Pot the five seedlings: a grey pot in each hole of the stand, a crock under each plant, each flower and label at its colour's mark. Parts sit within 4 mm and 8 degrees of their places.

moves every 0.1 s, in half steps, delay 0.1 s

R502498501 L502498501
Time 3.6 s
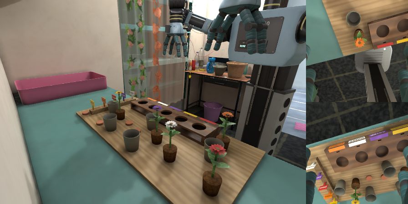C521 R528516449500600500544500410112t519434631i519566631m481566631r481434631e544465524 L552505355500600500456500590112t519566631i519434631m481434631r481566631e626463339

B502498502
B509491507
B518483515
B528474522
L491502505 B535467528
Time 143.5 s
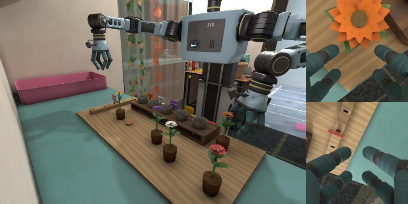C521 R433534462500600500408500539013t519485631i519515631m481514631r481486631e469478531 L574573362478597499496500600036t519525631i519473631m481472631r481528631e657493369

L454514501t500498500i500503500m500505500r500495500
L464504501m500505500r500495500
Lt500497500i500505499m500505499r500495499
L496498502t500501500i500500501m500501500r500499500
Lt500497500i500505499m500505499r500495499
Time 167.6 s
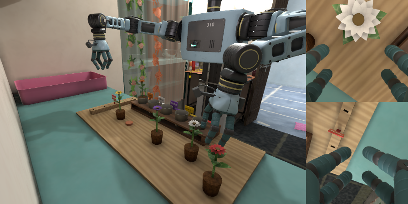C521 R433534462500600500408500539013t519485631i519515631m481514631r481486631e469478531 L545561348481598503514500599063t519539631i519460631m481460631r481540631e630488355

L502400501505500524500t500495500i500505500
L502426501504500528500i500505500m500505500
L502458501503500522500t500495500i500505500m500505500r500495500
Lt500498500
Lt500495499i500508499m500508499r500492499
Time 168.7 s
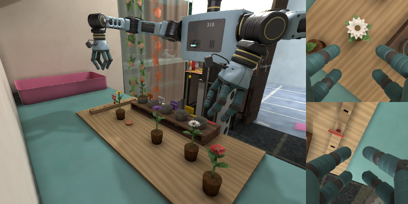C521 R433534463500600500408500539013t519485631i519515631m481514631r481486631e469478531 L545548348467594505514500599046t519531631i519470631m481469631r481531631e638487358

L496604502495500474500e433508476
L498612503497500475500e430514480
L499604504496500482500
L492582504497500490500t500490500i500504500m500510500r500490500
L480558507
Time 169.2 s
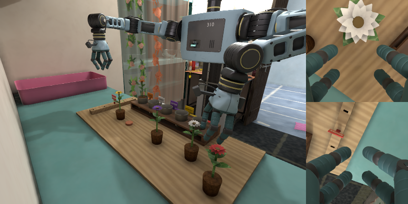C521 R433535462500600500408500539013t519485631i519515631m481514631r481486631e469478531 L545569348482598503514499599047t519532631i519469631m481468631r481532631e626489354

L464536508t500495500i500504500m500505500r500495500
L456520509t500497500i500504500m500504500r500496500
L460508507i500504500
L475502506i500504500
Lt500501500i500501500m500500501r500499500
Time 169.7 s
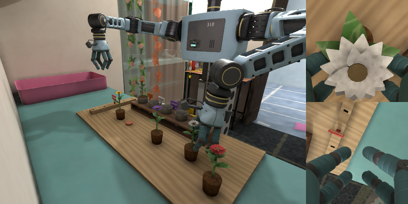C521 R433535462500600500408500539013t519485631i519515631m481514631r481486631e469478531 L537576349484599503514499599032t519523631i519474631m481477631r481523631e617491353

Lt500497499i500505499m500505499r500494499
Lt500496500i500504500m500504500r500495500
Lm500505500
Lt500497501i500503501m500504501r500496501
Lt500496500i500504500m500504500r500496500
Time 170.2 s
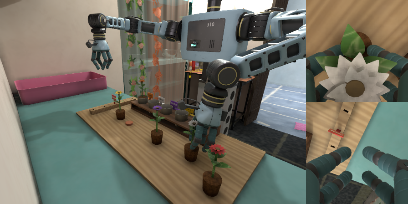C521 R433534463500600500408500539013t519485631i519515631m481514631r481486631e469478531 L537576350483599503514500599024t519519631i519479631m481481631r481518631e616491353

Lt500495500i500504500m500505500r500495500
Lt500495500i500505500m500506500r500495500
Lt500495500i500504500m500505500r500495500
Lt500495500i500504500m500505500r500495500
Lt500495500i500504500m500506500r500495500
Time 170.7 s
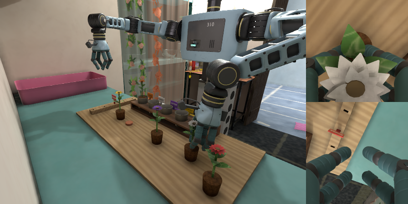C521 R433534463500600500408500539013t519485631i519515631m481514631r481486631e469478531 L537576350483599503514500599012t519512631i519484631m481488631r481512631e616491353

Lt500495500i500504500r500495500
Lt500495500i500504500m500505500r500495500
Lt500495500i500504500m500504500r500496500
Lt500499500i500501500m500502500r500499500
Lt500497498i500506498m500507497r500494497
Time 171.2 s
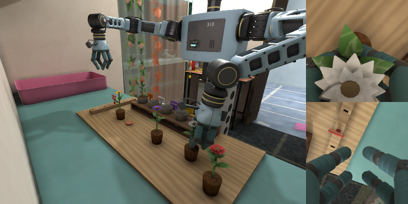C521 R433534463500600500408500539013t519485631i519515631m481514631r481486631e469478531 L537576350483599503514500599002t519507631i519488631m481494632r481506631e616491353

Li500507497m500507496r500493496
Lt500495498i500508497m500509496r500491496
hold
Lr500492497
L502494501t500495498
L502468501
L502436501
L500398507500502500500
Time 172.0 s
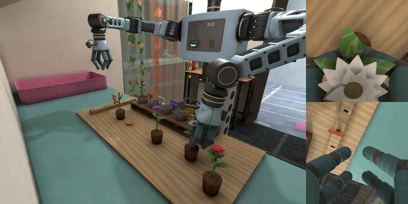C521 R433534462500600500408500539013t519485631i519515631m481514631r481486631e469478531 L537573349483599502514500599001t519506631i519489631m481494631r481506631e618490353

L497376518501504498500
L482380549501512498500e494460501
L467400586501522498500e470462500
L452436622500532500500e446468499
L444464643500536500500e424478500
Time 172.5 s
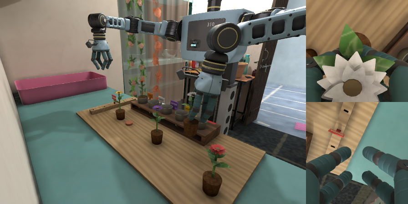C521 R434534462500600500408500539013t519485631i519515631m481514631r481486631e469478531 L533551358483599504521500598001t519506631i519489631m481494631r481506631e616483353

L441484654500540500500e406484504
L441492656502540501500e397488510
L443496658502540501500e388492518
L443498658502540501500e381496528
L442500659502540501500e375498538
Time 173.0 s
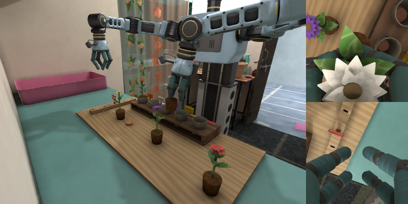C521 R433534463500600500408500539013t519485631i519515631m481514631r481486631e469478531 L521548389485599508547500588001t519506631i519489631m481494631r481506631e595480355

L441500656502540501500e373498552
L443504655503540502500
L447510646503536502500
L460520615503528502500
L473526578502520501500
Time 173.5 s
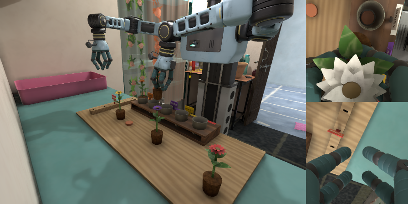C521 R433535463500600500408500539013t519485631i519515631m481514631r481486631e469478531 L508549421488599512569500572001t519506631i519489631m481494631r481506631e571480367

L487522540
hold
hold
hold
hold
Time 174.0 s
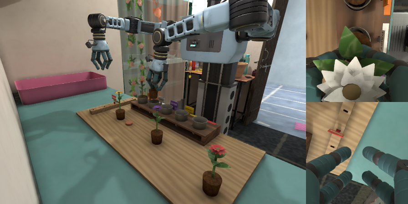C521 R433534463500600500408500539013t519485631i519515631m481514631r481486631e469478531 L506553428489599513574499567001t519506631i519489631m481494631r481506631e567482370

L504526501500500503500
L506552502
L506572502
L504572501
L504560501
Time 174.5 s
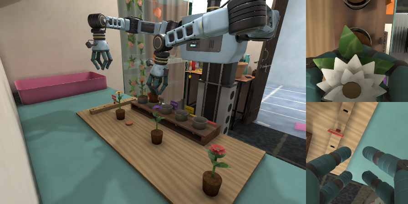C521 R433534463500600500408500539013t519485631i519515631m481514631r481486631e469478531 L506561429488598513574500567001t519506631i519489631m481494631r481506631e566487371

L504546501
L504526501
hold
hold
hold
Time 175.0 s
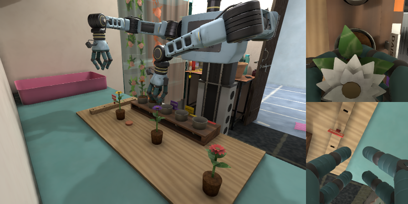C521 R433534463500600500408500539013t519485631i519515631m481514631r481486631e469478531 L506568429488598513574500567001t519506631i519489631m481494631r481506631e565490371

Lt500497499i500506498m500506498r500494498
Lt500499499i500502499m500502499r500498499
Lt500501500i500499500m500499500r500501500
Lt500503500i500497500m500496500r500503500
Lt500505500i500495500m500494500r500505500
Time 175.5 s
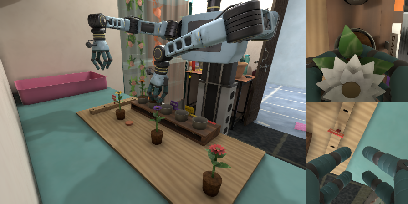C521 R433535463500600500408500539013t519485631i519515631m481514631r481486631e469478531 L506568429488598513574500567004t519508631i519487631m481494631r481508632e565490371

L503502500t500514499i500487499m500483500r500512499
Lt500511500i500491500m500482500
Li500496500
Li500501500m500496500
Lm500501500
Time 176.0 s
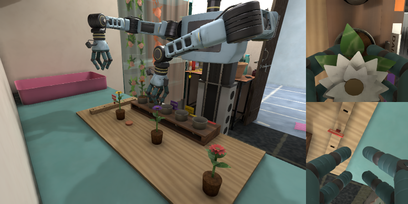C521 R433535463500600500408500539013t519485631i519515631m481514631r481486631e469478531 L506569429488598513574500567025t519520631i519479631m481477631r481520631e565490371

hold
hold
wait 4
L510494490t500512500i500488500m500489500r500512500
L519488482
L525482474
